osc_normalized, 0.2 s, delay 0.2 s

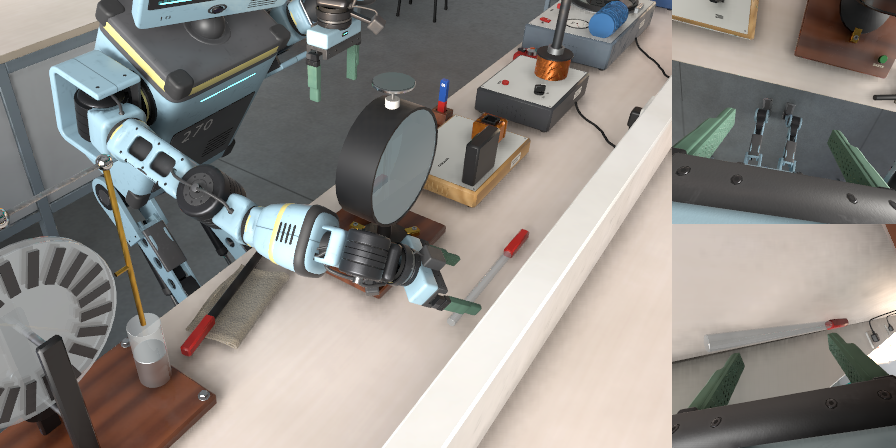R 819 -121 40, 52 68 -51, -73 67 14, 100. L 431 36 241, 0 0 -100, 0 -100 0, 110. Camera 1142 -936 820, -47 64 -61, 81 59 1

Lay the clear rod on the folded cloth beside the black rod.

[-0.037, -0.020, -0.023, -0.039, 0.018, 0.056, -0.74, 0.000, 0.000, 0.000, 0.000, 0.000, 0.000, -1.00]
